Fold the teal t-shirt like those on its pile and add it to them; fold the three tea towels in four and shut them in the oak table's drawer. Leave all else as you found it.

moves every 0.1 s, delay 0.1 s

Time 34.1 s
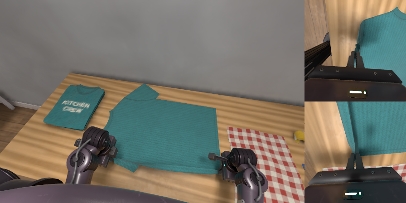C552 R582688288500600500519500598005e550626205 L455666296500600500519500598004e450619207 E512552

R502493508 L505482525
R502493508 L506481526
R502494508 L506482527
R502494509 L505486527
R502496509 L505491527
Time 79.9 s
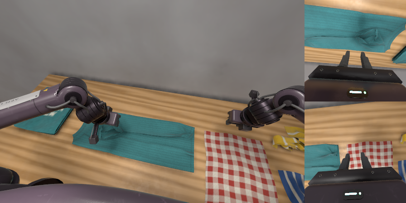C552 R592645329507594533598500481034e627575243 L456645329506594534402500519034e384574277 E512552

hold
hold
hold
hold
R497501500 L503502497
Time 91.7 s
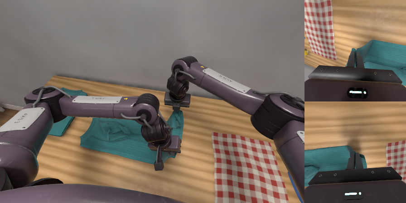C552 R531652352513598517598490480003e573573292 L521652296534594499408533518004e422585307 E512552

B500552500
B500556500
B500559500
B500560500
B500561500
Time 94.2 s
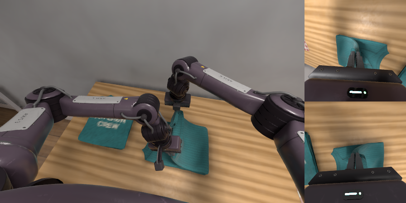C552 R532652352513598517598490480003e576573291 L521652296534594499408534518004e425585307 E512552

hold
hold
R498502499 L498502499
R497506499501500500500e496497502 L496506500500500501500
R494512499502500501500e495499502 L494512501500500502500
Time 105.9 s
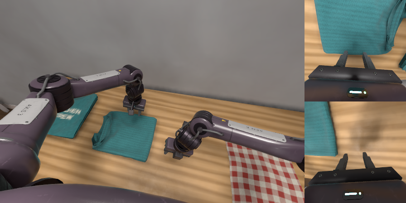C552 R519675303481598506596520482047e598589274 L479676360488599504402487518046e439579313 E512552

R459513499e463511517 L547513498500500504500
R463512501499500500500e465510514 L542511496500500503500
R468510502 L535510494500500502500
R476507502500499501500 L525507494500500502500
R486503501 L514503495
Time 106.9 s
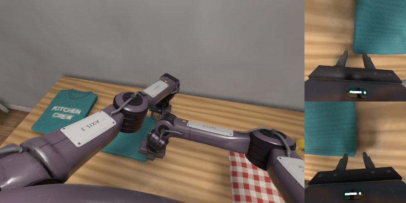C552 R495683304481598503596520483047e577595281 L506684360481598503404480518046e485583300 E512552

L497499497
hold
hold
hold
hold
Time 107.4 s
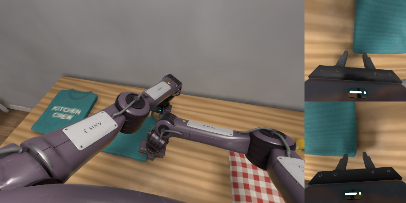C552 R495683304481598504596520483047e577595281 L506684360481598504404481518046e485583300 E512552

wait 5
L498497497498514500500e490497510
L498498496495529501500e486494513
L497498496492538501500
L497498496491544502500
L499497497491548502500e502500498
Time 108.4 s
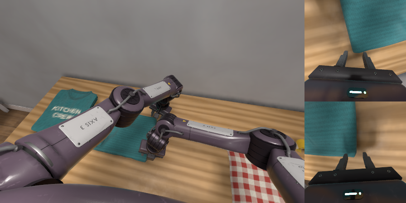C552 R495683304481598504596520483047e577595280 L506684360481598503422483561046e480580304 E512552

L498498496491550502500e502503499
L498498496490550502500e501501497
L497498497490550502500e503501497
L499498497491549502500e503502498
L498498496491549502500e502503498
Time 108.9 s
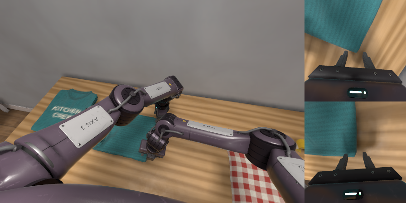C552 R495683304481598504596520483047e577595281 L506684360481598504506498600046e480580304 E512552

L498498497490550502500e502501497
L497498497490550502500e502501497
L498498496491549502500e501502498
L498498496491548502500e501502498
L498498497491546501500e502502498
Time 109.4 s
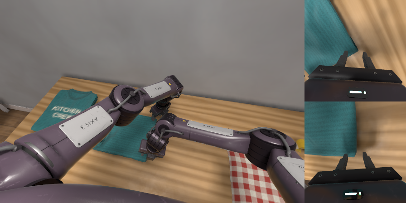C552 R495683304481598504596520483047e577595280 L506684360481598504584515552046e480581304 E512552

L498498497492543501500
L498498497493537501500
L498498497494529501500
L499498497497516501500
hold
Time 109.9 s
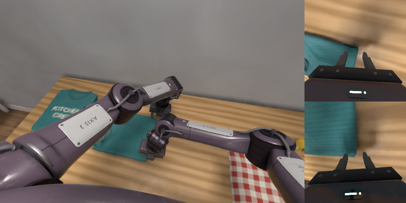C552 R495683304481598504596520483047e577595280 L505684360481598503597519487046e479580305 E512552

L498498496500501500500
hold
hold
hold
hold
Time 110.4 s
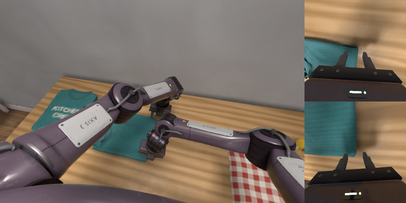C552 R495683304481598504596520483047e577595280 L506684360481598504596520482046e479579305 E512552

R500502499 L499500497e502504498
R500508499e499509501 L499507497e502510498
R500514499e499514501 L498513497e502517498
R500515499e500516500 L498514497e503519498
R500511499e500512500 L498510498e503514498
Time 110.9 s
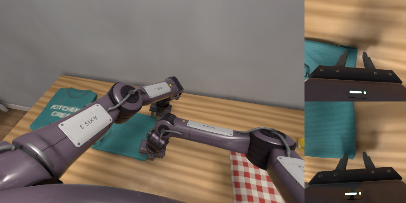C552 R495683304481598504596520483047e577595280 L506684360481598504596520482046e479579305 E512552

R500504499 Le503507498
hold
R499499499
hold
hold
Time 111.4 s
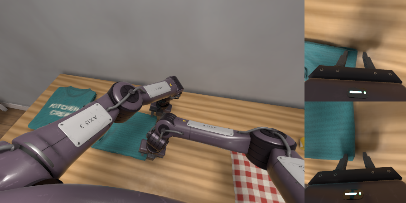C552 R495683304481598504596520483047e577595281 L506683360481598504596520482046e479579305 E512552

L498499497
R499501499 L498500496
R497503500 L497502495
R495505501 L496503494
R495506501 L496504494500499500500
R496504500 L496503496
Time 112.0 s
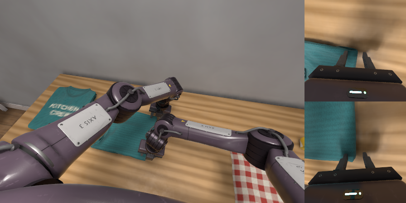C552 R494685304481598504596520483047e575596281 L505685359481598503596520482046e478580305 E512552

R498501499
R499500499
hold
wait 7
R499500500 L498499497
R499501500
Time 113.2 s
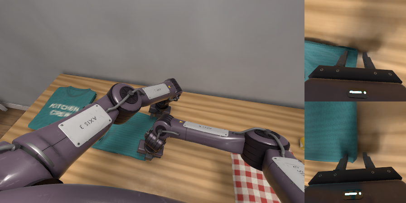C552 R493686305481598504596520483047e574596281 L505686359481598503597520483046e478580305 E512552

R499502499 L498500497
R499503499 L498500497
R499503499
R500502499 L499499497
R500502499 L498500497
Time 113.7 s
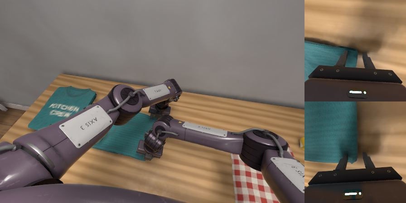C552 R492687305481598504596520483047e574597280 L505687359481598503597520483046e479581304 E512552

L498500497
R499501499 L498500497
R499502499 L498500497
R499502499500500500494 L497500498500500500494
hold
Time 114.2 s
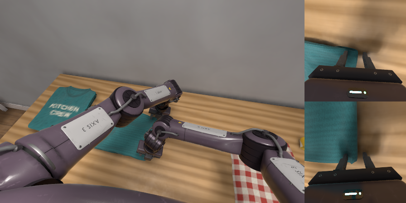C552 R492688305481598504596520483047e573597281 L505687359481598503597520483046e480582304 E512552

L497500497
R498503499
L497501497
R496502500
R498501500500500501495 L497501497501500500495
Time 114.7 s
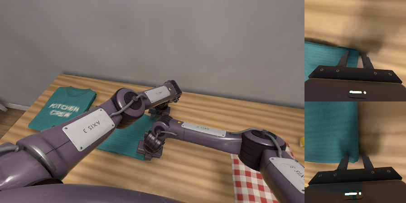C552 R492688305481598504597519483041e573597281 L504688359481598503597520483040e481583303 E512552

L496500497
R498502499500500500495 L495500498500500500495
R497502499 L495500498
R498502499500500500493 L497500497500500500493
R498501499 L496500497
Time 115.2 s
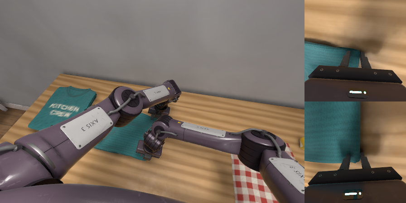C552 R491688305480598504596520482025e573597281 L503688359480598504596520483025e479582304 E512552

R499502499500500499495 L497500497500500500495
R499503500 L496501498
R499503499500500499493 L497501498500500499494
R499502499 L496501498
R498503499500500500494 L496501498500500499494
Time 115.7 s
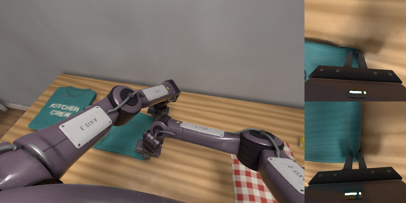C552 R490688306480598504596520482015e571597281 L502688359480598504596520483015e477581306 E512552

R497503500
R498503499499500499496 L496502498500500500495
L495501498
R499503499
R498503499 L495502498
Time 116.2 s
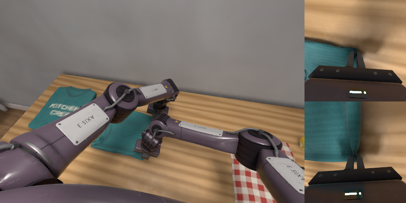C552 R489687306480598503596520482008e570597282 L501687360480598504596520483008e475580307 E512552

R498503499500500500500 L496501498
R499502499
hold
R499503499
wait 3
R499499499500500499500 L496498498499500499500
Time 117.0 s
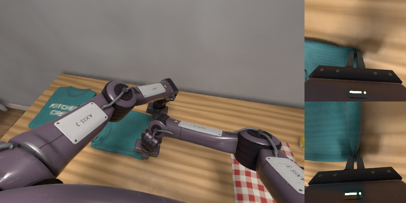C552 R489687306480598504596520482008e570597282 L501687360481598504597520483008e474580308 E512552

R499494499500501498500 L495494498499501498500
R497487499499501496500 L494486499499502497500
R496478499499501495500 L494479499499502496500
R496472499499500495500 L493472500499500495500
R497470499499499494500 L492468499499498495500
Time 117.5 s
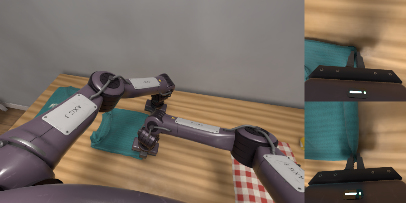C552 R488680305486599503597514481008e566594283 L499680359486599503597514480006e461571314 E512552

R497469500500497495500 L490467500499497495500
R498469499500495496500e488476514 L487468501499495496500
R498469500499495496500e488467517 L486469501499494496500
R498470500499495496500e487464517 L487470502500495496500
R498471500499494496500e488465514 L486471502500495497500
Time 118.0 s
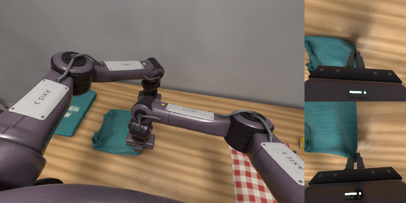C552 R487663306494600501599506488008e560580291 L493663360495600501599505488006e443561317 E512552

R498471500499494496500e488469510 L486471501499494497500
R500471500500494496500e489469508 L488471500499493496500
R502472500500493496500e490466507 L490471500500493496500e482481497
R504472499500491495500e490463506 L491471500500491496500e484481498
R508472499500490494500e491462504 L491472499500490495500e480487496
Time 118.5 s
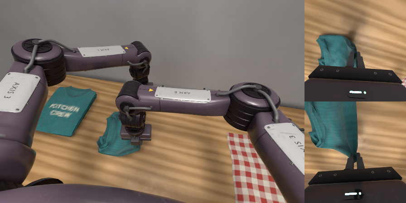C552 R486647307502600501600498500008e555561296 L486647361502600501600498501006e431551315 E512552

R510471500501489494500e494462502 L491472497501490495500
R512472500501489495500e497464499 L491472497501489495500e478488493
R515473499500489495500e499463497 L492473497501489495500e480484492
R517473500500489494500e499461495 L493474496501489495500
R517475500501489494500e499463493 L494475496500489495500
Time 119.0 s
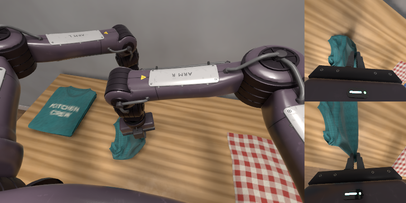C552 R493632307512599503597487521008e553540295 L481632361512599504597488521006e418544310 E512552

R517477501501490495500e499467492 L496476496500490495500
R517478502501490495500e500467490 L498478496501490495500
R516479502502489495500e500468489 L499479496502489495500
R517480503502489495500e501470488 L500480496503489495500
R517481504502490496500e502471486 L501481496503489496500
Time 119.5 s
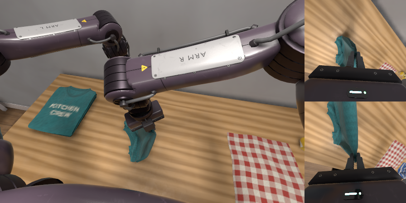C552 R501621309520598509590478538008e554525290 L479621359519598508590479538006e410542306 E512552

R519482505503490496500e503472485 L502481496503489496500
R520482507503489496500e503473484 L503482496503489496500
R520482508503489496500e503475483 L503483496503489496500
R520483509503489496500e506480485 L503484496503490496500
R520484509503489496500 L503484496503490496500
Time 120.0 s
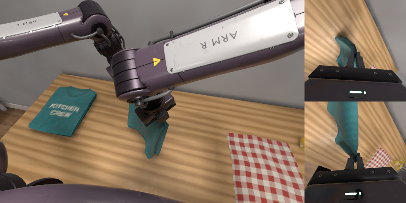C552 R510611313524595519578469554008e556509282 L480611358524595519578469554006e403541302 E512552

R521485510503489496500 L504484497503489496500
R521486510503489496500 L504485497503489496500
R521486511504489495500 L504486497503489496500
R520486511504490495500 L504487496502489496500
R519486511503490496500 L504487497503489496500
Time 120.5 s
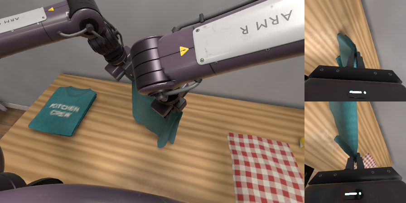C552 R522602321527591531561459568008e564501275 L481602357527591531561459568006e399540298 E512552

R519488512504489497500 L505487498505490497500
R519488512506490497500 L506488497505490498500
R519488512506490497500 L508488498506490498500
R519488514506490497500 L509488498506490497500
R519489515506490497500 L510489498506490497500
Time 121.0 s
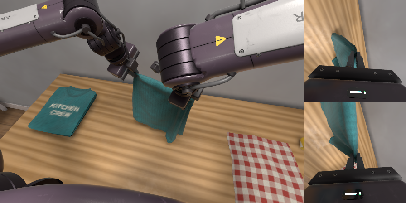C552 R532596329525586544544449575008e573498269 L484596357524586544544450574006e400539299 E512552

R519489515506490497500 L510489498506490498500e510492506
R519490515506490497500 L511489498506490498500e511486505
R519490516506490498500 L512490499506490497500e515482505
R519490517506490498500 L513491499506490497500e518482506
R518491517507490497500 L513491499506490498500e520480506
